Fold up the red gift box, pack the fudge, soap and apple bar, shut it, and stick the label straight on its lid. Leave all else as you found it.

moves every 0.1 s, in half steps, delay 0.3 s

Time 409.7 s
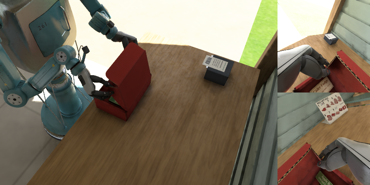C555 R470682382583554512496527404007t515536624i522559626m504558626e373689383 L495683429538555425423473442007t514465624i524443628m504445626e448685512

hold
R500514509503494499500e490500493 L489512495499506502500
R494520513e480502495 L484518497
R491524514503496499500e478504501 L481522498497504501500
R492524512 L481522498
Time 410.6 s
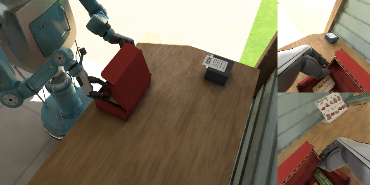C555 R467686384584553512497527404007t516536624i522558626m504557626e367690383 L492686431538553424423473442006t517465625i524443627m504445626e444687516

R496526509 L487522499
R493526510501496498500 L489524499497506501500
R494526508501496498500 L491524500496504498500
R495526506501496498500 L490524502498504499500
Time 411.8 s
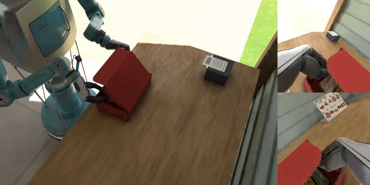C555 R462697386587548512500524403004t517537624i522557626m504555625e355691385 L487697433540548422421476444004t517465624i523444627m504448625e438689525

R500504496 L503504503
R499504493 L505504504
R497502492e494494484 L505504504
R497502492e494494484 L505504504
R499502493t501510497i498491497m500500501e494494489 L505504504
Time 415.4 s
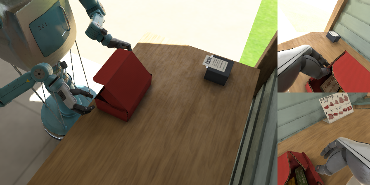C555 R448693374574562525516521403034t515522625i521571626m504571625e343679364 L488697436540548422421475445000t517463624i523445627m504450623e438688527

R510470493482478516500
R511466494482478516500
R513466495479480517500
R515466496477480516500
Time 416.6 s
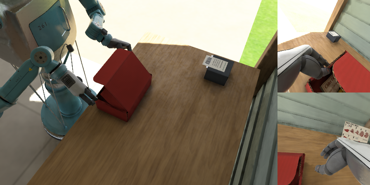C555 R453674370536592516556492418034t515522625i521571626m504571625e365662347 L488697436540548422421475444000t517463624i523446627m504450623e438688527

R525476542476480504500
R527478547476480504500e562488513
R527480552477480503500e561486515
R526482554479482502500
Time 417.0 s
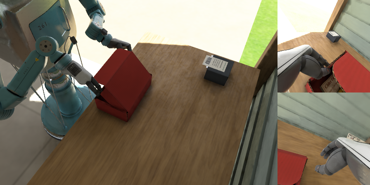C555 R458668376531595503568481429034t515522625i521571626m504571625e376660347 L488697436540548422421475444000t517463624i523446627m504450623e438688527

R523486555482484501500
R522492552485486500500
R519498549487490499500
R517500545490492498500
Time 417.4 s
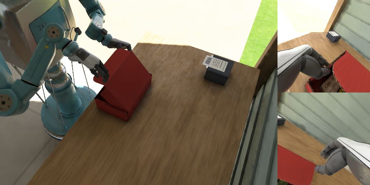C555 R463664387529595491577471443034t515522625i521571626m504571625e389658351 L488697436540548422421475444000t517463624i523446627m504450623e438688527

R517500545493492497500
R517502545495492497500
R517506545496494498500e530498527
R516510547496496498500e530498529
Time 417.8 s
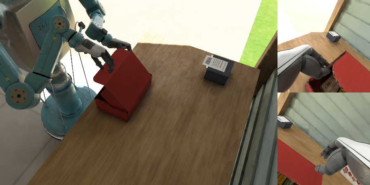C555 R467664397531594485581465452034t515522625i521571626m504571625e399658358 L488697436540548422421475444000t517463624i523446627m504450623e438688527

R515510544496496498500
R509506528
hold
hold
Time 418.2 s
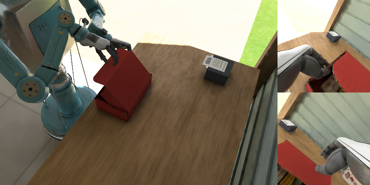C555 R471665407533593483582463457034t515522625i521571626m504571625e405658364 L488697436540548422421475444000t517463624i523446627m504450623e438688527

hold
Rt500498500i500502500m500502500 Lt502492498i498511496
Rt500493500i500507500m500507500 Lt501497499i499504499
Rt500490500i500510500m500510500 Lt500501500i500499500
Lt500501500i500499500m500498500
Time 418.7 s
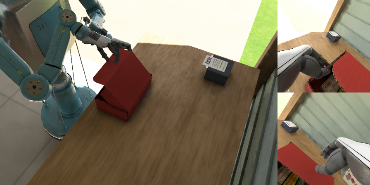C555 R471665409534593483582462458034t515522625i521571626m504571625e407658367 L488697436540548422421475444000t517463624i523446627m504450623e438688527

Lt500502500i500498500m500497500
Lt500502500i500497500m500496500
Lt500505500i500490501m500492501
Lt499513500i500486498m500487502
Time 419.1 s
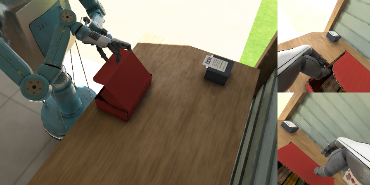C555 R471665409534593483582462458051t515514625i521580626m504580626e407658367 L488697436539548422420475445003t517465624i523445627m504450623e438688527

Lt499515500i500477497m500484502
L500500500t498509500i498486496
Lt499502500i499493499
Lt499498500i499501501m500497500
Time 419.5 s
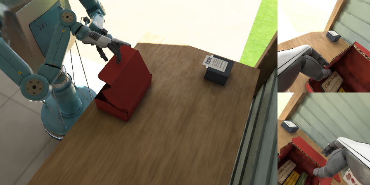C555 R471665409534593483582462458054t515513625i521581626m504581626e407658367 L488697436539549422420475445015t517471624i523440628m504441624e439688528

hold
Li500502500
hold
hold
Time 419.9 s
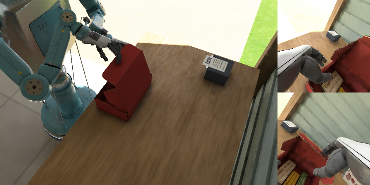C555 R471665409534593483582462458054t515513625i521581626m504582626e407658366 L488697436539548422420475445036t515479624i521427625m504429625e439688528

R502504501 L485498513
R505510503 L473498525
R505512504499502502500 L478498529
R505512504 L489496528
R505512503 L498496528502502501500e506490529
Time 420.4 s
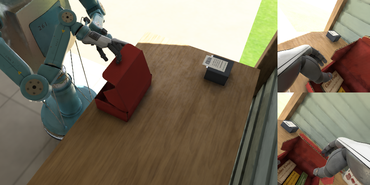C555 R472666409534593483582462458054t515513625i521581626m504582625e407658367 L487697437539548421420475445034t515478624i521429625m504429625e438688529

R504512502 L505496528504504500500e514486533
R502512501m500499500 L509492528506506501500e517482534
R500512500 L513490530510510502500
R500512500 L518488533512512503500
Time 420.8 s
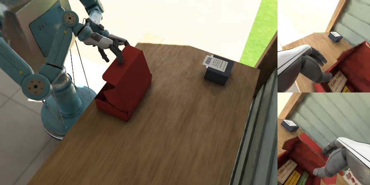C555 R473668410533593482582462457054t515513625i521581626m504582625e408659368 L484696443538549422420475445034t515478624i521429625m504429625e436687535

R500514500 L522488534514514504500
R500514500502500501500 L526488534517516506500
R500512500 L527488532517516506500
R500508500 L519492522510510502500
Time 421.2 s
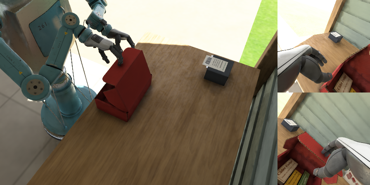C555 R473670410533593482582462457054t515512625i521581626m504582625e407660368 L486695450532555423417477449034t515478624i521429625m504429625e441683543

hold
hold
R500504500m500498500
R498502499 L501496498
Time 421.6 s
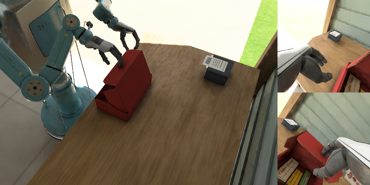C555 R473672410533593482582462457055t515512625i521581626m504582625e406661368 L491693456523563426413480456034t515478624i521429625m504429625e447676550

R492496490501500503500 L502480490495498496500
R486488478503500503500 L506460483490498493500e510504483
R484484473503500503500m500498500 L506456478488496492500e514504480
R485484475502500505500 L506462477490496493500
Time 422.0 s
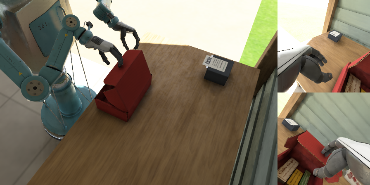C555 R473672410533593482582462457055t515512625i521581626m504582625e406661368 L491692456522564426412480456034t515478624i521429625m504429625e447676550

R491490485 L508468477490498493500
L508472477492498494500
Rm501500500 L509478476492498494500
L509484476494498495500
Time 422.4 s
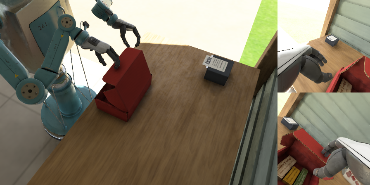C555 R469669405531594484583465457054t515512625i521581626m504580625e403660364 L492684452528556422412481455034t515478624i521429625m504429625e449677546

Rm500501500 L509492476
R500500500 L510498474
L511504472
Rm500501500 L509510471
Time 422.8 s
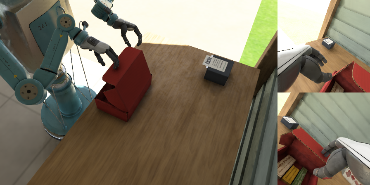C555 R469668405530594484583466456054t515512625i521581626m505580625e403660363 L494678447531551419412482455034t515478624i521429625m504429625e450679540

L510514469
L512520470
L513526471e501502478
L513528471e502502481
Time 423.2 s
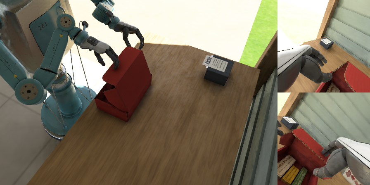C555 R469668405530594484583466457054t515512625i521581626m504581625e403660363 L496679441531550419412482455034t515478624i521429625m504429625e451680534

L507518481
Rm499501501 L501506494
hold
hold
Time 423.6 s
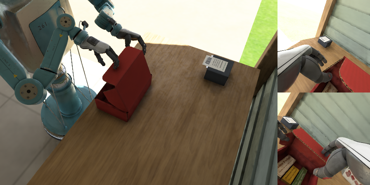C555 R469668405530594484583466457054t515512625i521581626m504581625e403659363 L499684434531550419412483455034t515478624i521429625m504429625e451681528

Lt500495500i500504500m500505500
hold
Li500504500
Lt500496500i500504500m500505500
Rm500499500 Lt500496500i500504500m500505500
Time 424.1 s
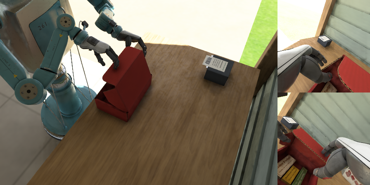C555 R469668405530594484583466457054t515512625i521581626m504582626e403660363 L499685433531550419412482455033t515477624i521429625m504429625e451682528

Li500504500m500505500
Lt500496500i500504500m500505500
Lt500496500i500504500m500505500
Rm501499500 Lt500496500i500504500m500505500
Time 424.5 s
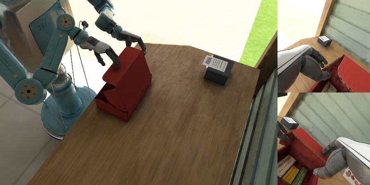C555 R469668405530594484583466457054t515512625i521581626m504582626e403660363 L499685433531550419412482455021t515471624i521435625m504436625e451682528

Lt500496500i500505500m500505500
Lt500496500i500505500m500505500
R500502500 Lt500496500i500505500m500505500
Lt500501500i500505500m500500499
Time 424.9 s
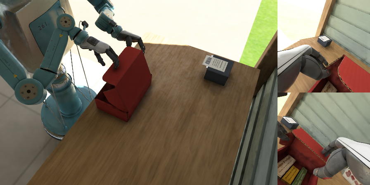C555 R469668405530594484583466457054t515512625i521581626m504582625e403660363 L499685433531550419412482455011t515467624i521440625m504442625e451682528

Rm500499500 Li500505500m500500499
Lt500496499i500501499m500503499
Lt501489497i499503498m500505499
Lt501483495i499507497m500506498
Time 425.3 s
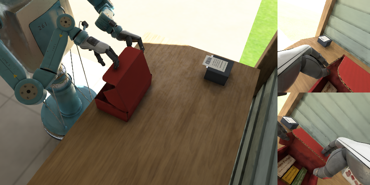C555 R469668405530594484583466456054t515512625i521581626m504582625e403660363 L499685433531550419412483455006t515466625i521445626m504445626e451682528

Lt501483494i499509496m500507497
Lt501485495
R497502501m500498500 L499502497497498501500m501508496
R494506504 L494506495497494501500
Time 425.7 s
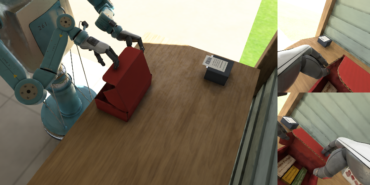C555 R469668405530594484583466456054t515512625i521581626m504582625e403660363 L499685433531550420412483455002t515463624i521447625m504445626e451682528

R490508507501500498500 L489506495497492501500
R490508507 L487508494497492501500
R491508505498500499500 L487508494496492500500
R489510504 L487510494496494500500
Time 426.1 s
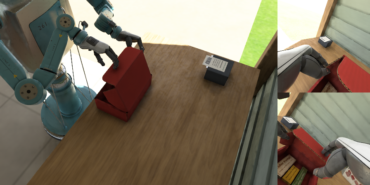C555 R468669405530594484583466457055t515512625i521581626m504582626e403660363 L499685433534550420414483452001t515462624i521448624m504445626e450682526

R489510504500500500500 L487510494497496501500
R491510505 L486512496497496501500
R492510503501500498500 L488514497t501488496m500509496
R494510504 L488516497498498499500
